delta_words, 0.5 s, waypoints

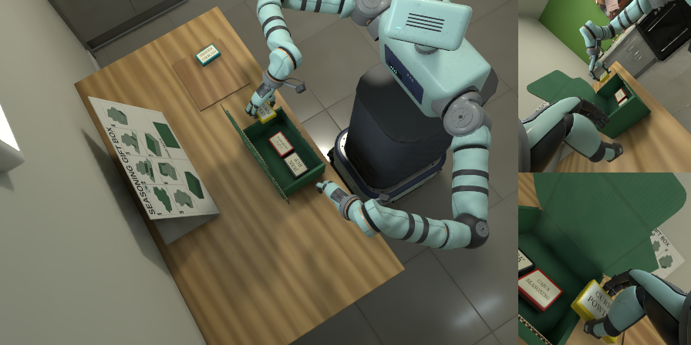R -91 1195 623, 0 100 0, -85 0 -53, 47, tips 13 9 105, 18 68 105, 3 68 106. L 96 1175 338, -15 98 14, 68 21 -70, 36, tips 13 -15 104, 18 -63 105, 3 -64 105. Base. Camera 2190, -8 94 33, 100 9 0

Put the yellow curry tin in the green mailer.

R right 90 down 10 near 132 ccw 1 close 15t501522497i500486498m500491499 L near 1 tipaway 0 open 1t500500499i500500500m500500500 B500500500
